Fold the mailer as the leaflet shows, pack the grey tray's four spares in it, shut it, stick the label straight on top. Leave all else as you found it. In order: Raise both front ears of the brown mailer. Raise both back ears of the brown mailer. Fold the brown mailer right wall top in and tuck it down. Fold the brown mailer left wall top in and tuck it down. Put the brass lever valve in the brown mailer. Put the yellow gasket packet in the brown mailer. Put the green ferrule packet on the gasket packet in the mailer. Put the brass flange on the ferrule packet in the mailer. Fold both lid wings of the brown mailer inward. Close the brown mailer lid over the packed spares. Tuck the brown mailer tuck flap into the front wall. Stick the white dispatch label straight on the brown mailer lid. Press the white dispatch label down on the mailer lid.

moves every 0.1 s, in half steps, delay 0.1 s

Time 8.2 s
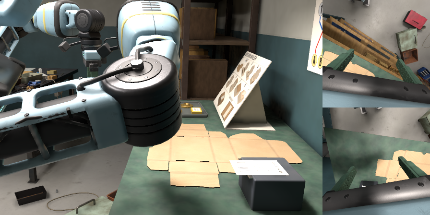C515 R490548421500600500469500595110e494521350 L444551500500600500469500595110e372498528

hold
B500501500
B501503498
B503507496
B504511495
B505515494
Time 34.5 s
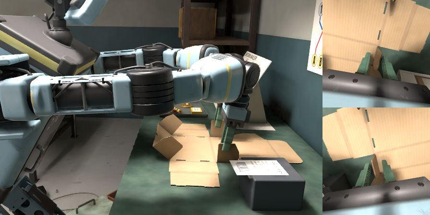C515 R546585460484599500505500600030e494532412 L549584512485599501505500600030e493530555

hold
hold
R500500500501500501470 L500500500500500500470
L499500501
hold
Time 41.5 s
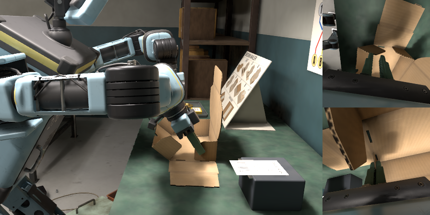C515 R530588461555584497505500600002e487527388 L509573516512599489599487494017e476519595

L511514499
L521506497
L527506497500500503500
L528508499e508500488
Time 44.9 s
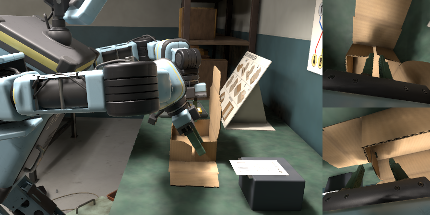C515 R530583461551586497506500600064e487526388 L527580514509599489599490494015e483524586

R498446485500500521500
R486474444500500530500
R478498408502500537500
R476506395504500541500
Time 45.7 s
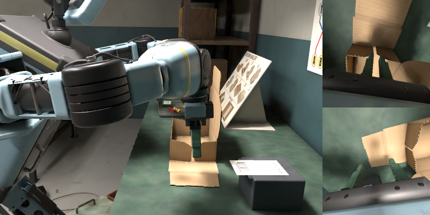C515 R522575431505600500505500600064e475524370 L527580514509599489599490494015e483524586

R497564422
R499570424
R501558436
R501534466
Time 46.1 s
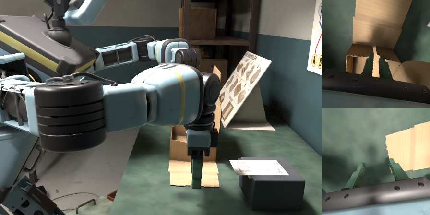C515 R520588414500600500505500600064e467530360 L527580514509599489599490494015e483524586

hold
hold
hold
L504520501
hold
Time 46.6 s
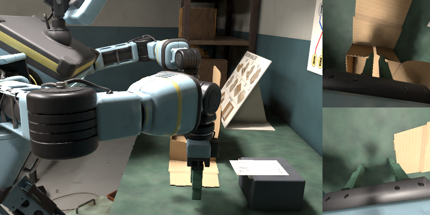C515 R520590412500600500505500600064e465532358 L527580514509599489599490494015e483524586

R506502500
R507502501
hold
hold
R503502500
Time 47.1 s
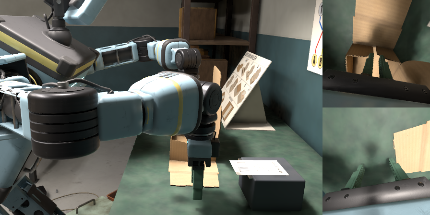C515 R521590412500600500505500600064e465532358 L527580514509599489599490494015e483524586

hold
R502512507
R502524515
R502530515
R503526508
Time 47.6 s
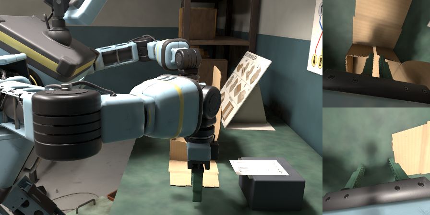C515 R521593414500600500505500600064e466533359 L527580514509599489599490494015e483524586

R503516508
R504506514
R504502514
R503502511
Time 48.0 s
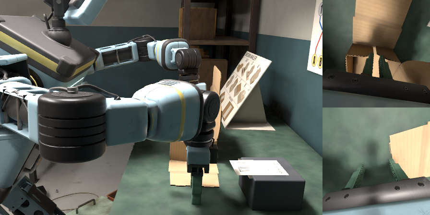C515 R521595415500600499505501600062e468534360 L527580514509599489599490494015e483524586

R503494511501500501500
R503484511
R504474514
R504470517
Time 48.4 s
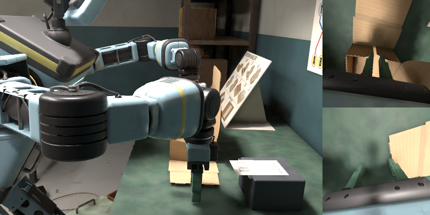C515 R521593415499600499506501600062e468533360 L527580514509599489599491495015e483524586

R505468521
R507470525e509480511
R507472531
R509476538
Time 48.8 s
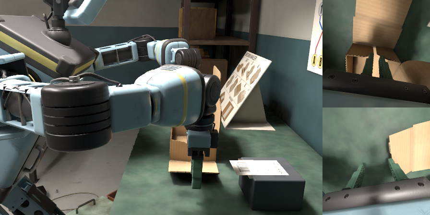C515 R521586418499600499505501600061e469530362 L527580514509599489599490495015e483524586

R509486543
R509498546
R508510548504500498500
R505512542507502498500
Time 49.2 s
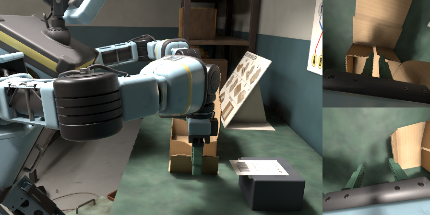C515 R522583426499600500505500600063e473528366 L527580514509599489599490494015e483524586

R503514535511500499500
R503520527513500501500
R502530515510500501500
R503536506506500500500
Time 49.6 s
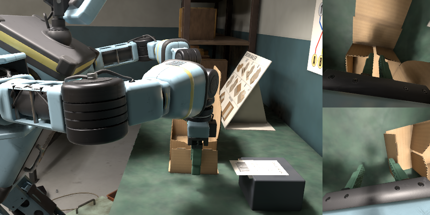C515 R522586433500600509506491599064e475531367 L527580514509599489599490494015e483524586

R503528503504500498500
R503508503501500496500
R503490506500500494500
R503474511498500493500
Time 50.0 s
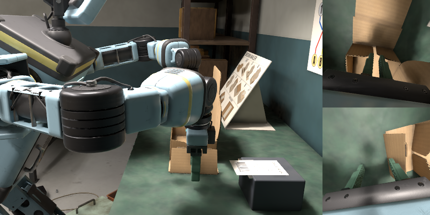C515 R522589433502599510506490599064e474533367 L527580514509599489599490494015e483524586

R504466517498500490500e500474503
R503462524501500487500
R503464530502500486500
R505466534502500486500
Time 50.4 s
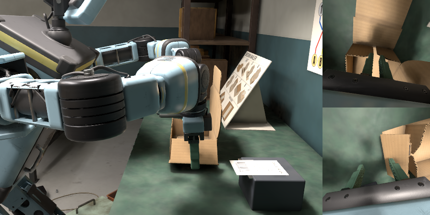C515 R522582437510599510505490599063e474528367 L527580514509599489599491494016e483524586

R508468542506500484500
R508472551512500484500 L504518501
R509480556516500482500 L504516501
R512486559520500481500 L503512500
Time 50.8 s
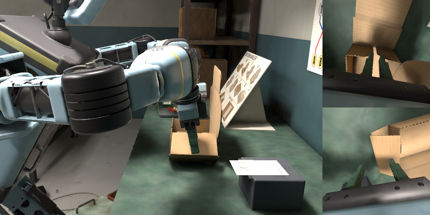C515 R523575446522596516504483599064e475526369 L527580514508599489599491494015e483524586

R513496557523500480500 L503510500
R514504556523498480500 L503508500
R510514549519498482500 L503506500
R504522541515500484500e504514504 L503504500
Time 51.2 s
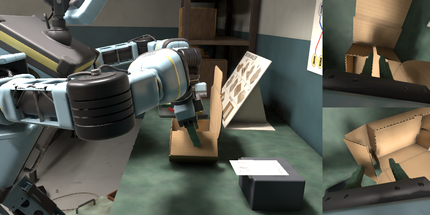C515 R525574458536588530499468595064e476529370 L527580514508599489599491494016e483524586

R503520538508502485500 L504502501
R505512539498502487500
R506518535498502493500 L501504501
R505520524501500499500
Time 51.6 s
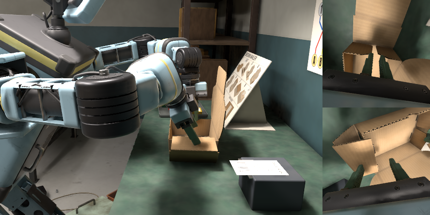C515 R526575466547583530497467594064e480529375 L527579513508599489599491494017e483523586

hold
hold
hold
hold
R511544499481506494475
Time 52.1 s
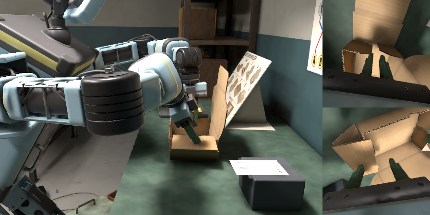C515 R526575466547583529497468595065e480529375 L527579514508599489599491494017e483523586

R519566493457514485500
R530576497455514481500
R534580504468510485500
R511506502501500501500 L511508502
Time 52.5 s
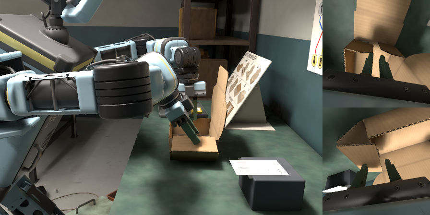C515 R526578463558582503504494600044e485525386 L526579513509599489599490494016e483523586

hold
R510508507506498500505
hold
R500510500
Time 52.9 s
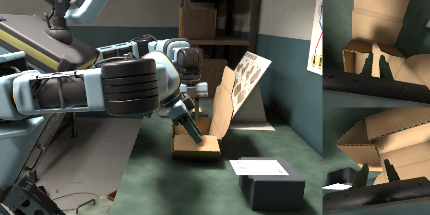C515 R528577464558582502504495600042e486524386 L527580514508599489599492494017e483524586

hold
L501502501
hold
L500500500
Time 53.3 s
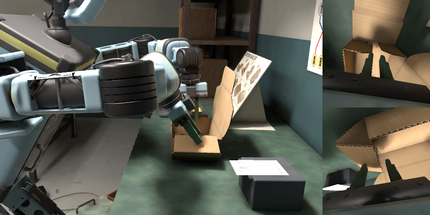C515 R528578463558581503503494600047e486525386 L527580514508599489599491494017e483523586

L496494502500496500500
L493490505500494500500
L493490510
L494492516
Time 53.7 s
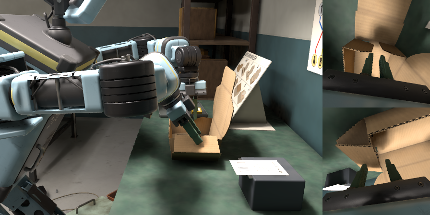C515 R528578463558581503503493600047e485525385 L526578514508599489600491497017e483523586

L497496524
L500498524
L502500513
hold
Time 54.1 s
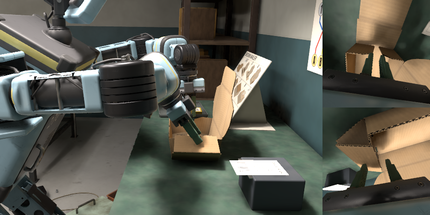C515 R528578463558581503503493600047e485525385 L525577519508599489600491497017e481523590

L501502501
hold
L504502501500500500523
L513502501
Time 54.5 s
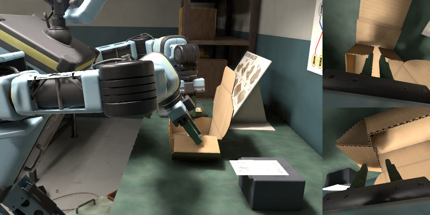C515 R528578463558581503503493600047e485525385 L525577519508599489600491497019e481523590

L516504501
L510510501
L504514501
L501516501
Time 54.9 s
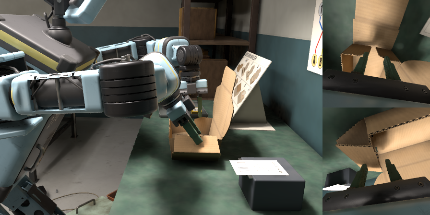C515 R528578463558581503503493600047e485525385 L528578519508599489600491497040e481523589

L500520500
hold
L499518501
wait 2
L499524499500500503485
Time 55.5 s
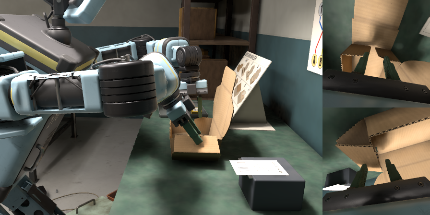C515 R528578463558581504503493600047e485525385 L528578519509599489599490497038e481524589

L498528496
L500526497
hold
hold
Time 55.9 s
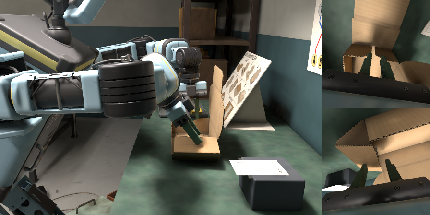C515 R527578464558581504503493600046e485525386 L528580518509599489599490497022e481525589

hold
hold
L503502500500500500500
hold
hold
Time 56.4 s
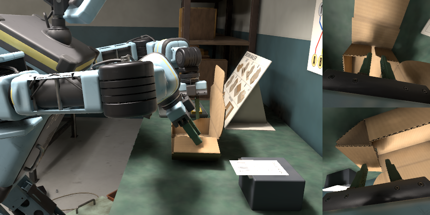C515 R527578464558582504503493600046e485525385 L528579518510599489599490497023e481525589

hold
L501500501500500500500
hold
L500502500
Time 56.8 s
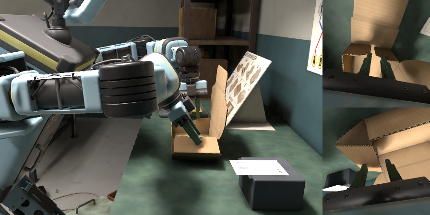C515 R527578463558582504503493600047e485525385 L528579518511599489599489497023e481524589

R501504501
hold
L501500501500500500500
hold
hold
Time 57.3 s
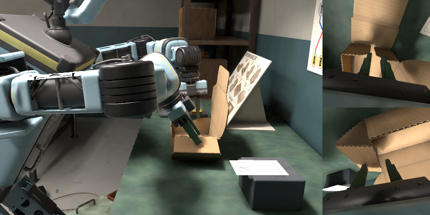C515 R527578463557582504503493600047e485525386 L528579518511599489599489497023e481524589

hold
R497482492512494516505 L500502500500500500504
R492456479522488533500
R494438462519490539500
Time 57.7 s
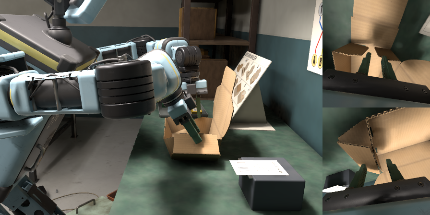C515 R527575463551586510501488599052e484525383 L528578518511599488599489497028e481524590

R495438449509494541500
R492452425501496544500
R489474399497496543500
R490506383496498534500
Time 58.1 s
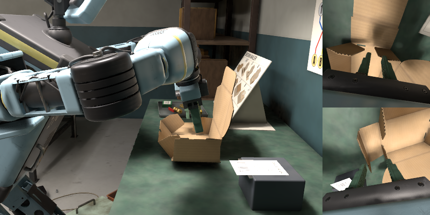C515 R525564449522596517501483598052e478522374 L528578518511599488599489497028e481524590

R493528389497498527500e460520448
R496524429
R499508475497500506500
hold
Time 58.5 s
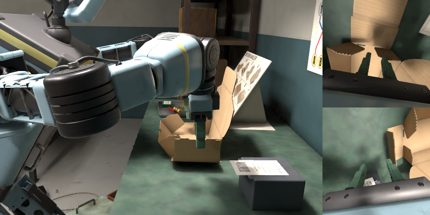C515 R524567430506599515503484599052e470525364 L528578518511599489599488497028e481524590

hold
hold
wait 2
R499500499
hold
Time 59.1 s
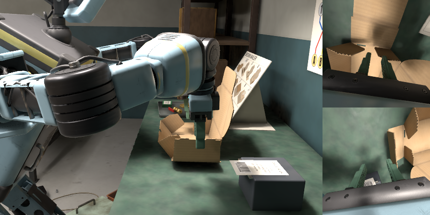C515 R524567431506599515503485599052e471525364 L528578518511599489599489497028e481524590

R500500500
hold
hold
R483498531495500485474
R468494563490502469500
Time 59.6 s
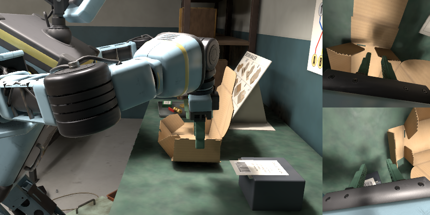C515 R523567431507599514503486599051e471525364 L528578518511599489599489497027e481524590

R459490576487502461500
R459494576488502460500e520470532
R453512576489504455500
R447526579489504447500
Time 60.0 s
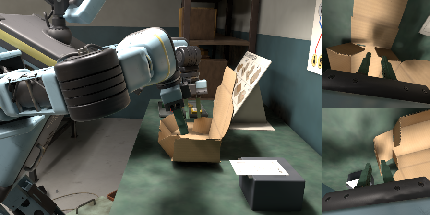C515 R514566447536593505501494600026e473520369 L528578518511599489599489497028e481524590

R445532579489502444500
R450534573492502447500
R484536553497502468500
R519538533
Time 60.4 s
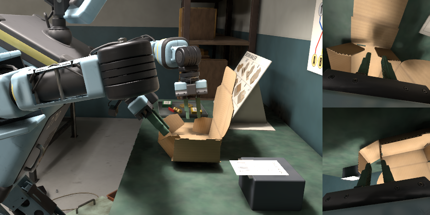C515 R503573463568573498502501600026e485518388 L528578518511599489599489497028e481524590

R532532513
R527528503500500500500
R523524502
R521522500
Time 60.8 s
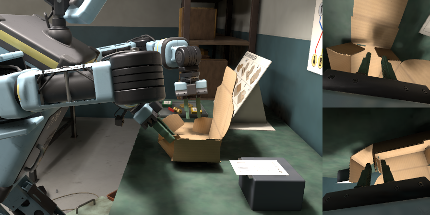C515 R509580466570572497503501600026e489522394 L528578518511599489599489497028e481524590

R514512499
hold
R500500500
hold
R500500500500500500474
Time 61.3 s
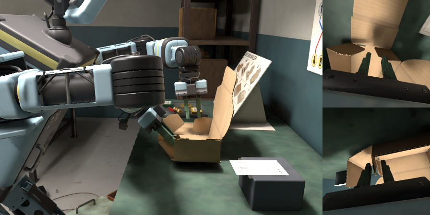C515 R512582466570572497503501600026e489524394 L528578518511599489599488497028e481524590

hold
R501500499
R503500500
R503500500500500503500
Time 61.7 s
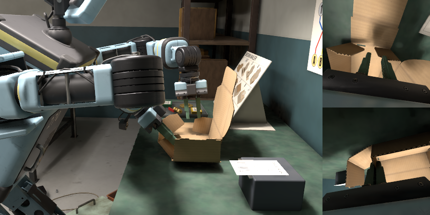C515 R512582466570572497503501600002e489524394 L528578518511599489599488497028e481524590

R507502501501500514500
R514506502501500528500
R520508502501500541500
R523510502502500548500
